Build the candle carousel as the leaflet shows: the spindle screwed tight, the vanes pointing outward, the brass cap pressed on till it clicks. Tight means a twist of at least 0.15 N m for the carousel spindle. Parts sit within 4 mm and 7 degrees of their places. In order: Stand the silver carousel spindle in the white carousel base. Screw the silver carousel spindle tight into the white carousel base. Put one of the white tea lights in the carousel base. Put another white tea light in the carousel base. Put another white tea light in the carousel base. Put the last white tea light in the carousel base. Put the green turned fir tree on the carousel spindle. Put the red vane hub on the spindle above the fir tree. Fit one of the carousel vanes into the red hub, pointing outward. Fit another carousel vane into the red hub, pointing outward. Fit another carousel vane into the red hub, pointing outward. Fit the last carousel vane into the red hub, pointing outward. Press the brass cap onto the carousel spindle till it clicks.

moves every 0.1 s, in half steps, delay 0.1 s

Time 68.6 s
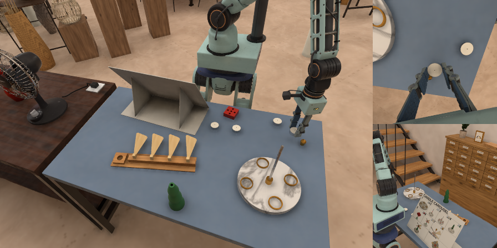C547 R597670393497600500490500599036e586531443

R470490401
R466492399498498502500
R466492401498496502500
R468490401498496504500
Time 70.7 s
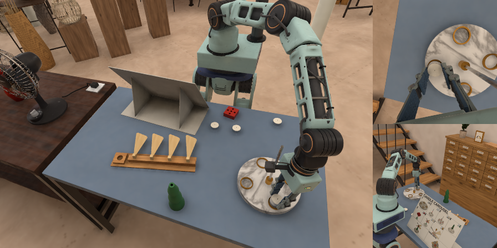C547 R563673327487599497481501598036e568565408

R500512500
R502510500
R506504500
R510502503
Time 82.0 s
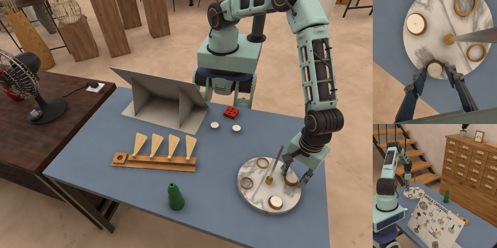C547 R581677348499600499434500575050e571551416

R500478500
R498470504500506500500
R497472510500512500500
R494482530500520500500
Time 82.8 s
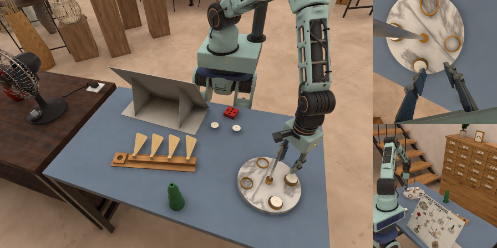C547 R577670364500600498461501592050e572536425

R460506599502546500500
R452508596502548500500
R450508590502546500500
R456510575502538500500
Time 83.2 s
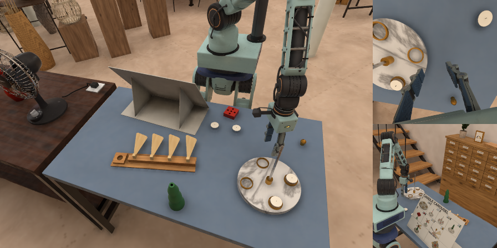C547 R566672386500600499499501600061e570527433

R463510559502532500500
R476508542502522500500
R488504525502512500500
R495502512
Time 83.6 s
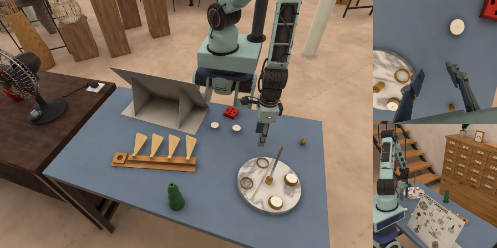C547 R562673394500600499514501599061e567524434

hold
hold
B500497500
B499491501
B499483501
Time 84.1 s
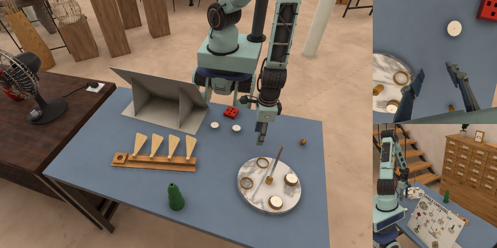C547 R560673395500600500513500599061e566525435

R498500502 B499477502
B500474502
B500476502
B499482502
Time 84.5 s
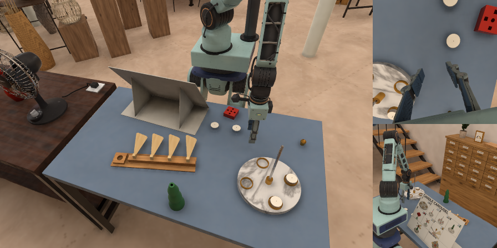C547 R552673399500600500513500599061e557525439

B499490501
hold
hold
hold
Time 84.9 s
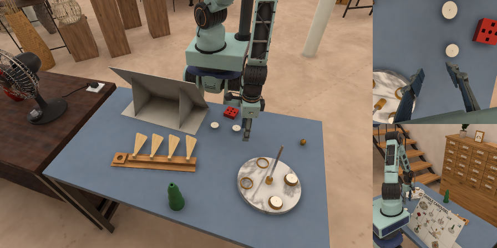C547 R549673400500600500512500599061e554525440

hold
hold
R497500508500502500500
R493498515500506500500
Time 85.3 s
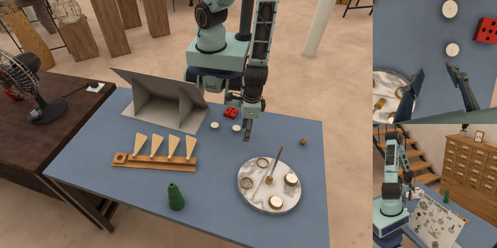C547 R549673401500600500513500599061e554524440

R490496525500510500500
R485496533500514500500
R484496541500516500500
R484496543500516500500
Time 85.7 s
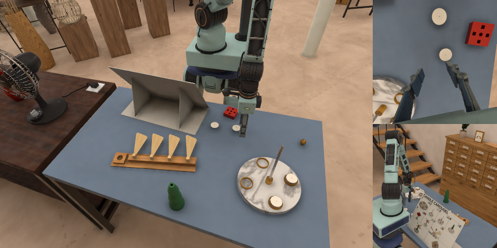C547 R545672409500600500524500597061e552522442

R484500543500520500500
R487506537500524500500
R492508523500520500500
R495508512500514500500
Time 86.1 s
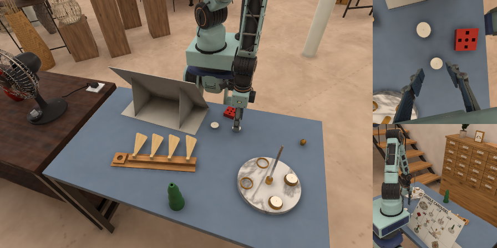C547 R543673415500600499537501593061e550520443

hold
hold
hold
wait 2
R500500498
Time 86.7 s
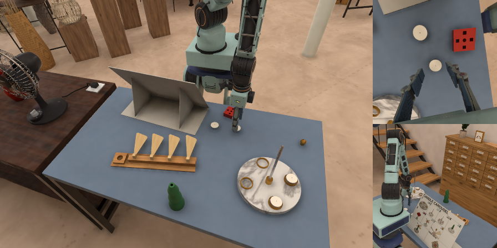C547 R543674416500600499540501592061e549520443

hold
hold
hold
R502508502
R502516502
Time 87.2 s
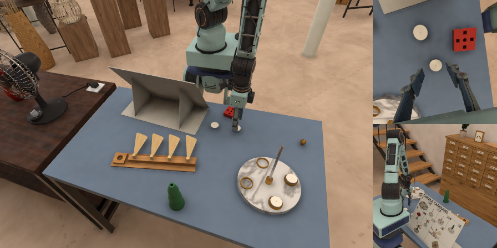C547 R543674416500600499540501592061e549520442

R500528502
R500534502500500500489
R500530502
R500520500
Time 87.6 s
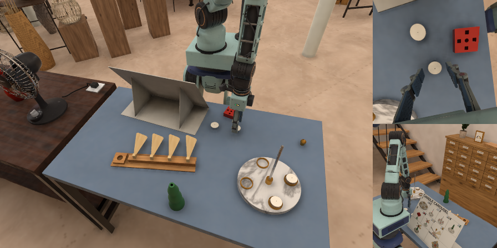C547 R543680416500600500540501592054e547525436

R500510500
R500504500
hold
R500500500500500500476
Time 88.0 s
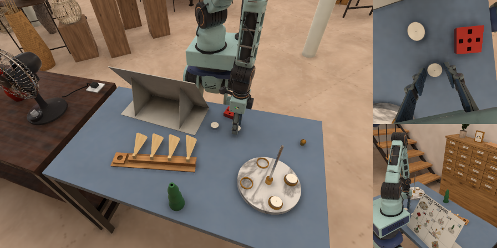C547 R543682416500600499540501592050e546526434

hold
hold
hold
hold
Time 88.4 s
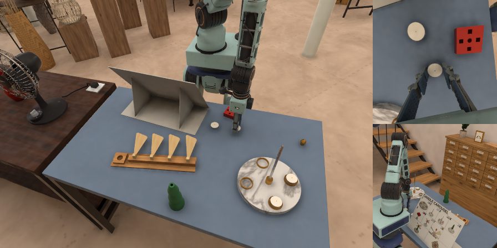C547 R543682416500600499540501592037e547526434

hold
R500498500
R500490498
R502480498
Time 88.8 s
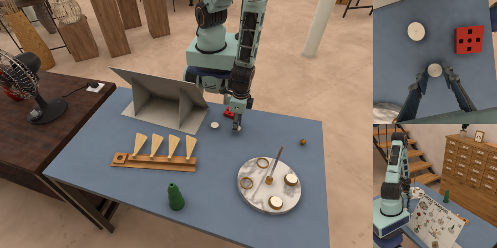C547 R543682416500600499540501592037e547525435

R502468500
R502460500
R500464502
R500476502
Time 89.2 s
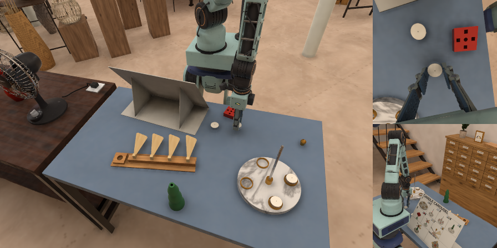C547 R543674416500600499540501592037e550520443

R500488500
hold
hold
R499502492500496500500
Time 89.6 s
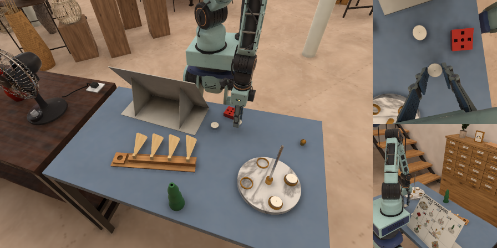C547 R543672416500600499540501592037e551519445

R499500484500488500500
R499500470502478500500
R498500456502468502500
R498500438500458504500
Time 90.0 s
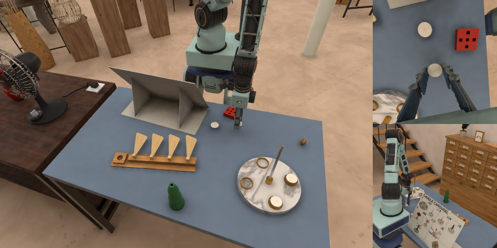C547 R543672411499600500528500596037e551521442

R499500424500448504500
R499500420500444504500
R499498420498442504500
R497496417498440504500
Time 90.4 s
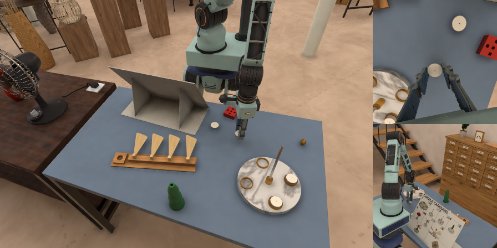C547 R543672395496600500489500599037e552526437

R496494411498438504500
R494496409498438504500
R496496409496438504500
R498498411494438503500
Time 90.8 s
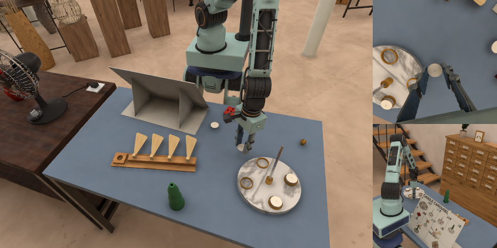C547 R542671376494600497445500583037e549531430

R498500413496438504500
R498500415496440502500
R499502424496444502500
R500504436494452501500
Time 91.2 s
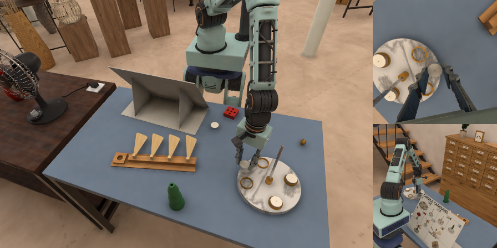C547 R542671355495599491411500546037e543538422

R499506450494462499500
R499506468496474500500
R500504482498484500500
R501502492
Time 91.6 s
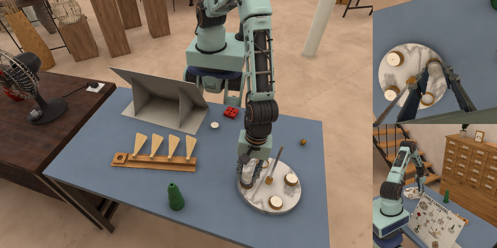C547 R541672347497599488403500526037e539542419

hold
R500500500500500500500
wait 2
R500506500498500500500
R502510498494500501500
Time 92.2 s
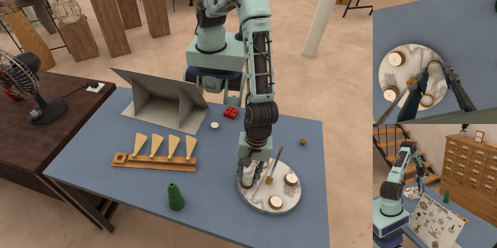C547 R541673346497599487403500525037e538542419

R502512500
R500508502
R500506504
R501504508
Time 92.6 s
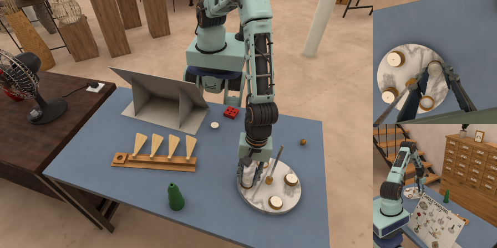C547 R542675347496599485403500525037e540542419

R501504506504500498500
R500504500510500497500
R498508496518500496500
R499510494522500496500
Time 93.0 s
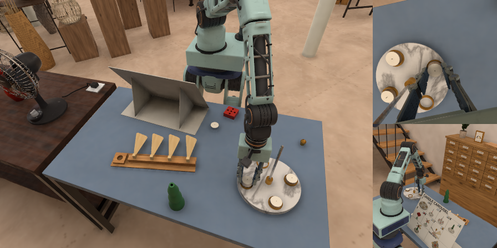C547 R542675347498599490403500525037e537546416

R498508496514500495500
hold
hold
hold
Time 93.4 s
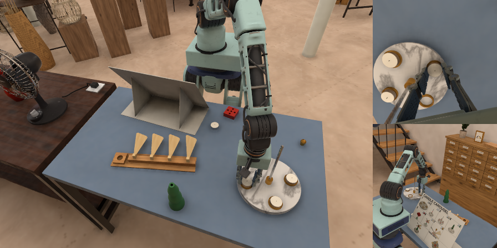C547 R541677346500600499403501525037e535549414

R500502500500500500514
hold
hold
hold
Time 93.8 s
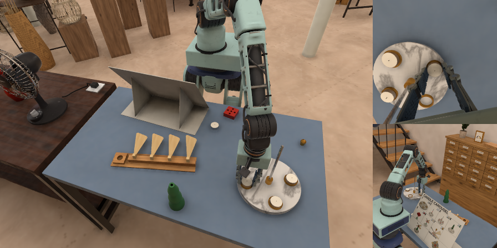C547 R542677346500600499403501525051e535549414

R500496498
R500488500
R502478502
R499472506
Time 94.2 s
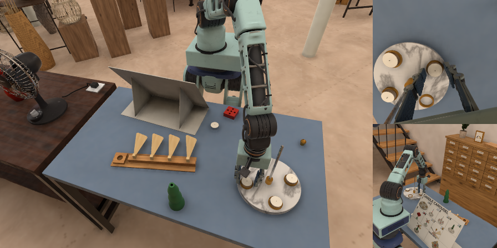C547 R542674346500600498403501525051e535548415

R497474514500502500500
R489480533500504500500
R483488555502504500500
R477492576502504500500
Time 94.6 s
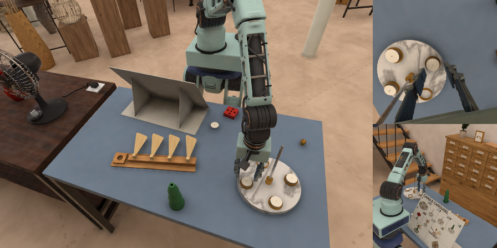C547 R540670352500600498404501527051e534540419

R474496592502504500500
R473498602502504500500
R473500600
R476502590502502500500
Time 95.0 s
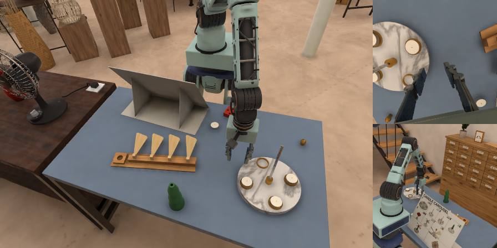C547 R534670372500600499404501529051e531528427

R477502578502502500510
R480502566
R480504562
R475502572502502500500
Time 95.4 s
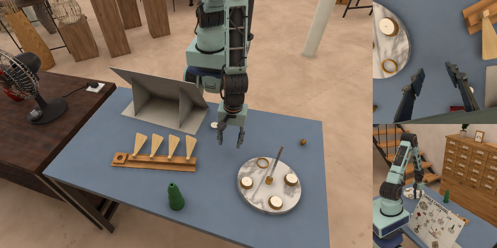C547 R529670390500600499405501530061e529522433

R470502586
R469504596502504500500
R473506594502504500500
R476508586502504500500
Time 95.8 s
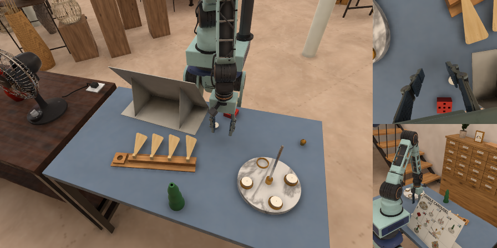C547 R523671407500600499405501532061e524517438

R479510572502504500500
R485512551502504500500
R491510529
R497506514502502500500
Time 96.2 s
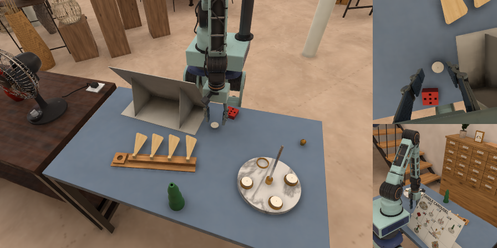C547 R519673421501600499406501535061e521517439

hold
hold
hold
R498508500
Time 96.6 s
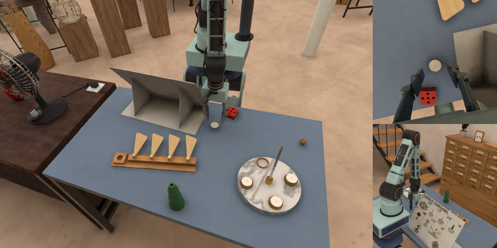C547 R519674422500600500407500536061e521517439

R498518502
R500530502
R502536502500500500488
R500530502
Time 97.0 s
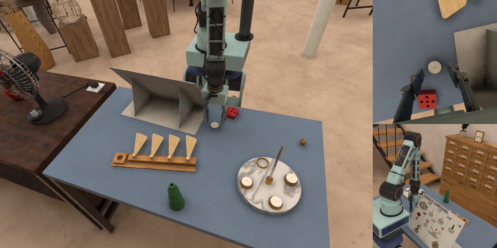C547 R519679422500600500407500536061e520522433

R498520500
R500510500
hold
hold
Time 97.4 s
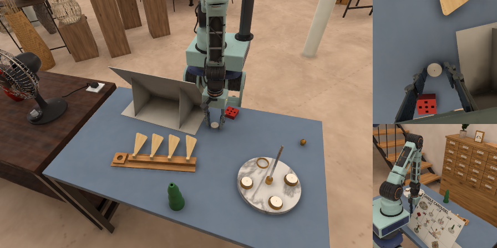C547 R519682422500600500407500536049e519524430

R500500500500500500477
R498500500
hold
hold
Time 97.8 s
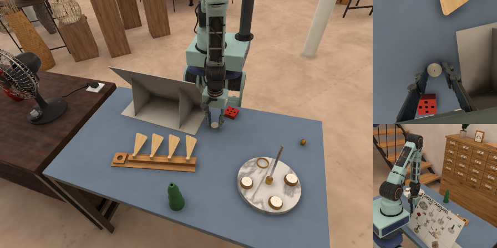C547 R519682422500600500407500536037e519524430

hold
hold
R500498500
R502490500
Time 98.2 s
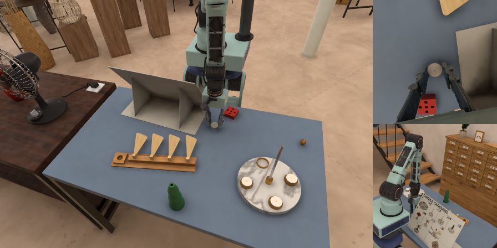C547 R519682422500600500407500536037e519524430

R502480502
R502466502
R502458500
R500462500
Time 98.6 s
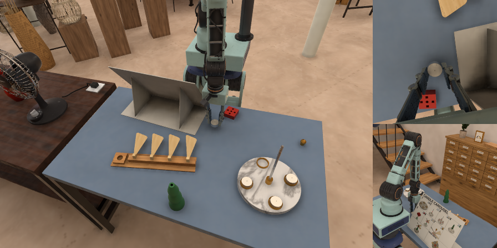C547 R519674423500600500407500536037e520518437

R500474500
R500488500
hold
hold
